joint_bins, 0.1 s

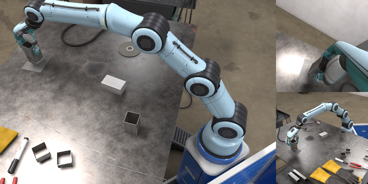R joints -41 37 7 51 -9 49 15, 931 593 952, -1 -1 -100, 86 51 -1, 45, tips 17 22 148, 25 85 149, 5 85 149, -15 84 145, -33 82 130. Camera -90 616 1723, 56 -32 -76, -49 -87 0

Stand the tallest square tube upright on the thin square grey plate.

128 128 128 128 128 128 128 67 128 128 128 128 128 128 128 128 128 128 128 128 128 128 128
